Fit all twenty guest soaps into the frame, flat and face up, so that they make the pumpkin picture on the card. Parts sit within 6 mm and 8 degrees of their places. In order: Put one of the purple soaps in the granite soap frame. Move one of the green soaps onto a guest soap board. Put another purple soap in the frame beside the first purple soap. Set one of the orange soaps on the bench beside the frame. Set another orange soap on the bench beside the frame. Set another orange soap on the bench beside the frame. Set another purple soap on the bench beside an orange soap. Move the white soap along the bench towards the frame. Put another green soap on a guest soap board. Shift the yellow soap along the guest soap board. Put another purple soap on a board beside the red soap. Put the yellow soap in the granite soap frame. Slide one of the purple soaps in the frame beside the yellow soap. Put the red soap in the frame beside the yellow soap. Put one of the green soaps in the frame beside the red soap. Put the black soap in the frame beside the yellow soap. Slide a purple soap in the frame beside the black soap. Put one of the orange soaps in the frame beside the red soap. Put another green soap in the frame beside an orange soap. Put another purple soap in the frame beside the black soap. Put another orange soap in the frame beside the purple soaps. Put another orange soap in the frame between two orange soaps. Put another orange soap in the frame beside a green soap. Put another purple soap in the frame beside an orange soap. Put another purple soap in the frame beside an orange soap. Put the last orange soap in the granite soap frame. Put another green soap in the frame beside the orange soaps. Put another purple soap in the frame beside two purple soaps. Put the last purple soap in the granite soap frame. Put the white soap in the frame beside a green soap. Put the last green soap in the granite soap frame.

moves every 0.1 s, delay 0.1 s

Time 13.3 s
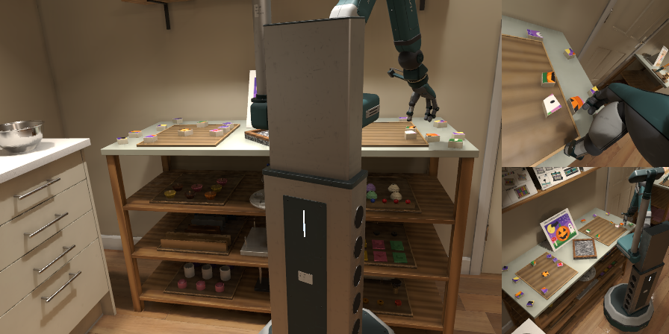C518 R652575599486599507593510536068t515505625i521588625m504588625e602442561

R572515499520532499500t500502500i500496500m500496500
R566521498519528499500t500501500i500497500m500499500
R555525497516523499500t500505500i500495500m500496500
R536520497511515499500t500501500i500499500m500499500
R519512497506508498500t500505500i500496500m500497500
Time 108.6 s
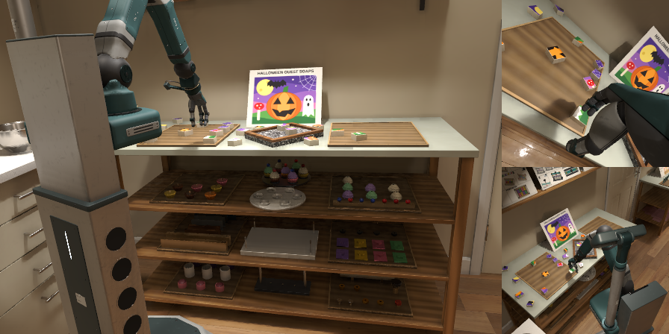C518 R443576641495599486534515593059t515510624i521583626m504584625e424446572

B538504591
B538504589
B538504587
B538504585
B536504580
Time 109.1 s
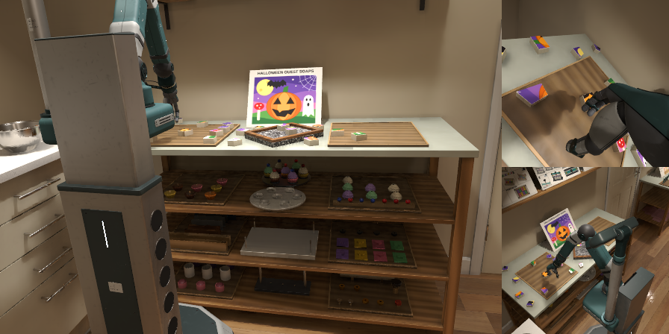C518 R414575665499599485506515599059t515510624i521583626m504584625e413446595

B534504575
B532504569
R500500500 B529503562
B525503552
B522503545
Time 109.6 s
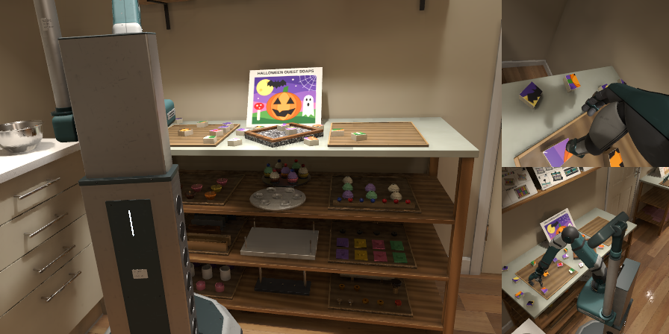C518 R378576681504599485477516596059t515510624i521583626m504584625e399446613

R501499499 B518502537
B514502527
B510502519
B506502511
R501500500
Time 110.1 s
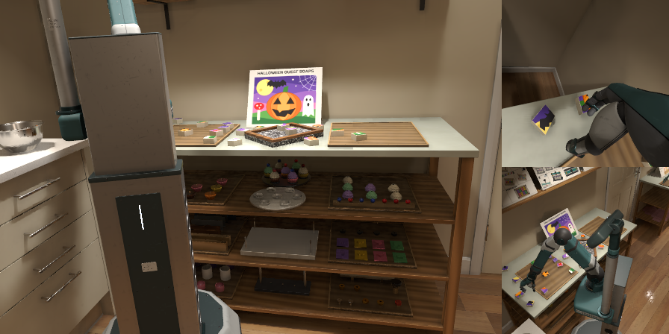C518 R363575684505599486466515593059t515510624i521583626m504584625e391446620

hold
hold
hold
R502500504500502501500 B500500500
R506500509500505502500t501501500
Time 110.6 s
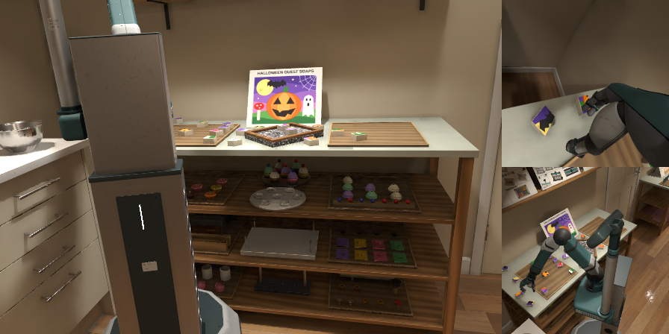C518 R363575685505599486467515593059t515510624i521583626m504584625e390446620

R515499522500513504500
R524499537501521507500
R531500548502527510500
R536503555503530512500
R539509558503531513500
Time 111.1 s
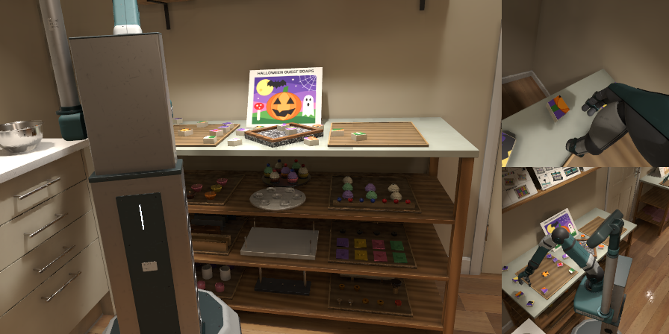C518 R374575702487598488499512599058t515511624i521583626m504584625e395449627

R539516556504530513500
R535522550504525512500
R530524541504520510500
R520518527503513506500
R511509514502507503500
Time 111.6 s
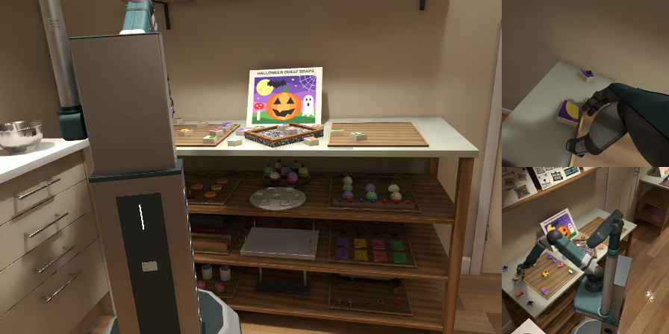C518 R390585729465593505542511590058t515511624i521583626m504584625e403464642

R505503505
R503501501
hold
hold
R495500505500499500500
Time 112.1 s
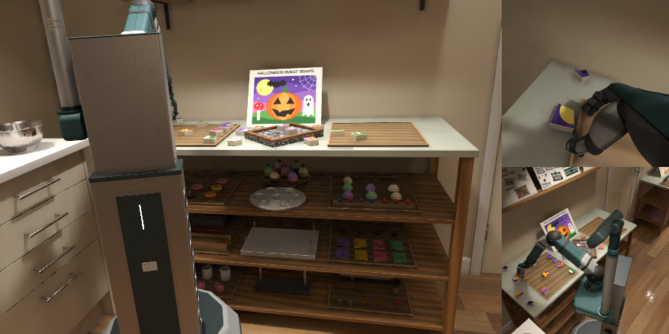C518 R392587731463593507545511589058t515511624i521583626m504584625e404467645

R488501510500498500500
R482507515500497500500
R480513518500496500500
R487517513
R495519506t500505500i500495500m500495500
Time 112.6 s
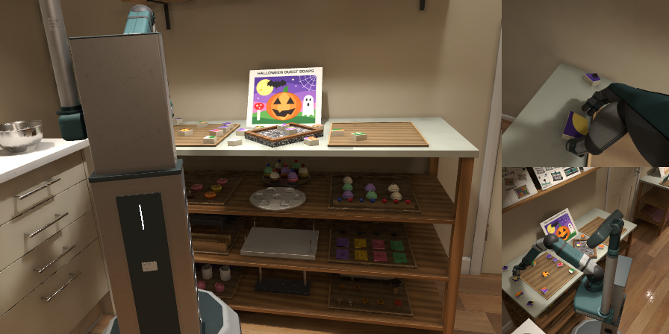C518 R385590738463593505541511591058t515511624i521583626m504584625e401473648

R499514501
R500506499i500495500m500495500
R501502499t500504500i500495500m500495500
Rt500504500i500495500m500495500
Rt500504500i500495500m500495500
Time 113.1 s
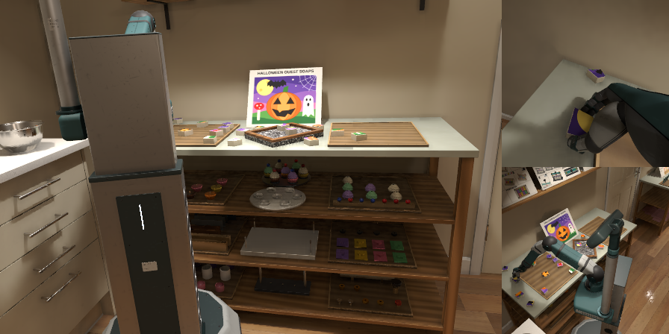C518 R384596739463593505541511591045t515516625i521576626m504577625e400478651

Rt500499500i500494500m500499500
Rt500503499i500498499m500499499
Rt500508499i500497499m500498499
Rt500510499i500497499
Rm500497500
R500499500i500495499
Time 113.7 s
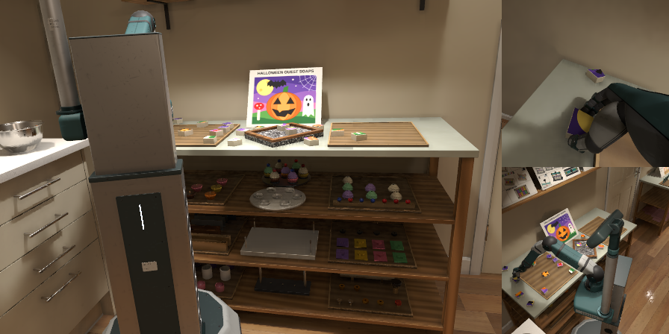C518 R385596739463593505541511591042t515517624i521574625m504575625e400478651

R500495500
R500490499
R501485498
R504482498500499499500
R514488494500498497500
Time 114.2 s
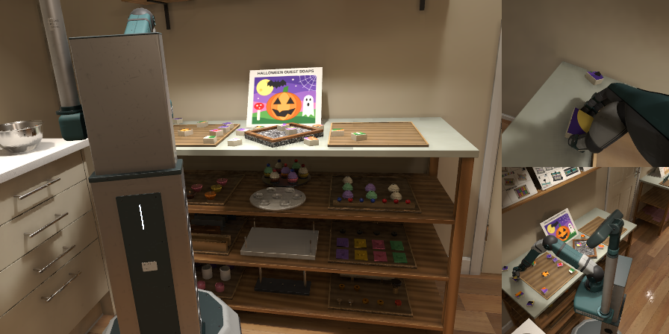C518 R385592738463593505541511591042t515518624i521574625m504575626e400475649

R524495489500496495500
R532498484500495493500
R535498482500495492500
R526499486499497494500
R514500493499498497500
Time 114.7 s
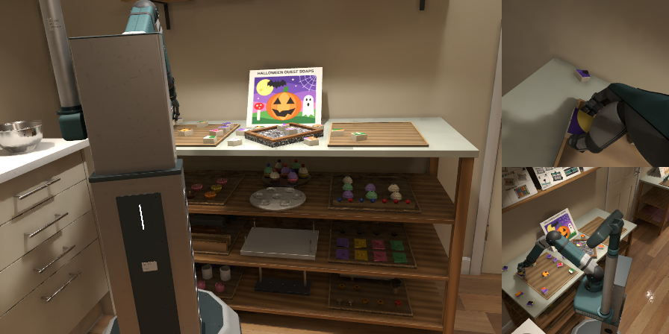C518 R396588732472596504536507593042t515518624i521574625m504575626e406468646

R507501497
R502500499
hold
hold
R500501501
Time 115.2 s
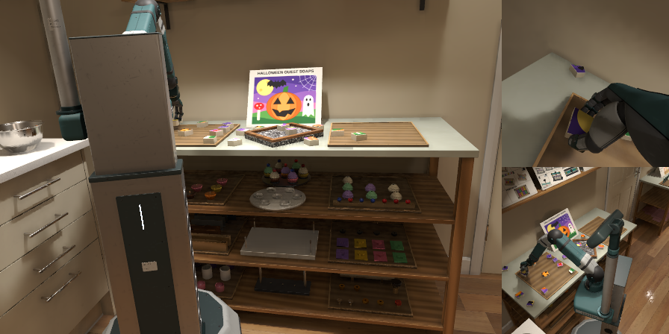C518 R402588729476597502534506594042t515518624i521574625m504575626e408467645

R500504501
R500508500
R500510500500499499500t501506499i500496500
R500508500t500502500i500499500m500499500
R500504500t500499500i500501500m500501500
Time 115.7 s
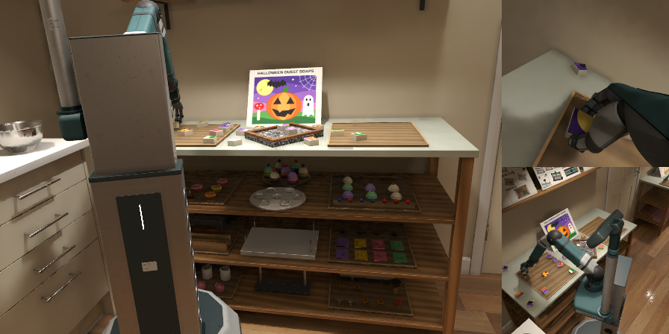C518 R402592729476597502533507594042t515517624i521574625m504575626e408469646

Rt500497500i500503500m500503500
Rt500495500i500505500m500505500
Rt500491500i500509500m500510500
Rt500494500m500507500
hold
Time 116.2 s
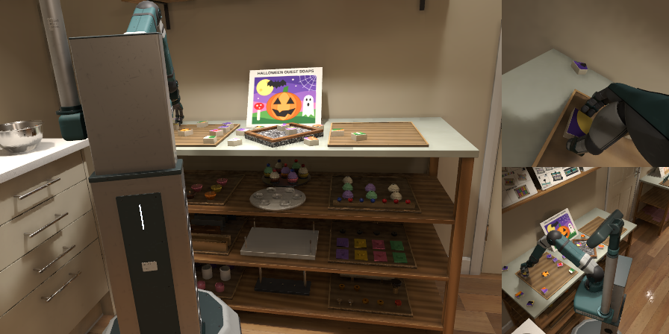C518 R402593729476597502533506594057t515510625i521582625m504583626e408470647

R500498500
R500492501
R500484501
R499474500
R498473506501496498500t500504500i500498500m500499499
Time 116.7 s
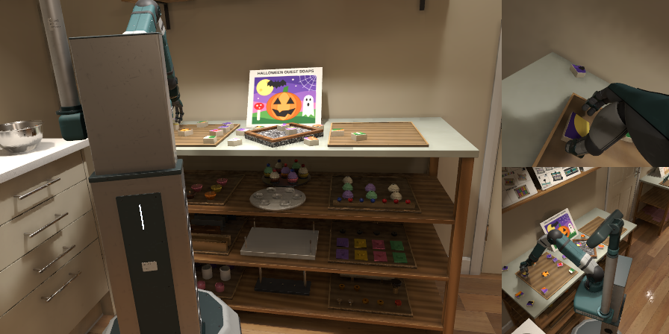C518 R402588730476597502533506594061t515509624i521584625m504585626e408468645

R497482519503490493500t500508500i500496500m500497499
R495492536505483488500t500503500i500499500m500499500
R493499551507476482500t500499500i500499500m500499500
R491500559509471478500t500498500
R490499562510469475500
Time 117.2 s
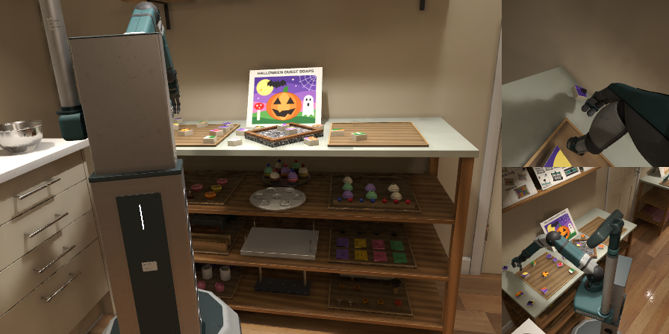C518 R401581744493600505509496600054t515513625i521582625m504583625e406471647

R490499560511471475500
R492501552510476478500
R495502539508482483500
R497501523505490490500
R498500511503496496500
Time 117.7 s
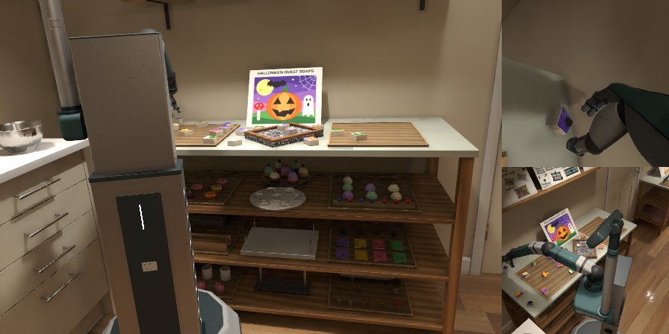C518 R398581775529593525456489589055t515512625i521582625m504582625e403494657

R499500504502498499500
hold
hold
R500500500500500500500
hold
hold
